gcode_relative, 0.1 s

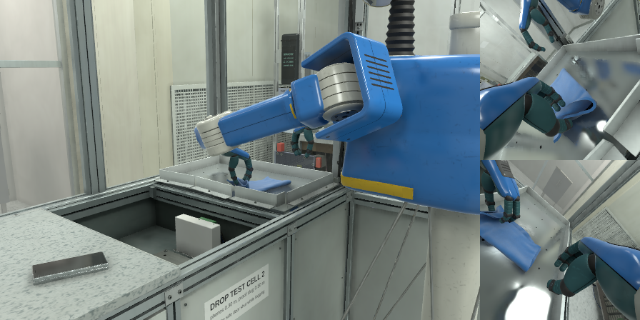R 465 -264 118, 5 -1 -100, 98 -21 5, 30, tips 15 24 124, 21 69 125, 4 70 125. L 591 -67 40, -2 -7 -100, 22 97 -7, 29, tips 15 -26 124, 21 -70 125, 5 -69 125. Base. Camera -297 1019 418, 62 -75 -21, -77 -63 -1

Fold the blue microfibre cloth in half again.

T1 G91 G1 X0.0 Y0.0 Z0.0 A0.0 B0.0 C0.0 S30.7
T2 G91 G1 X0.0 Y0.0 Z0.0 A0.0 B0.0 C0.0 S27.3
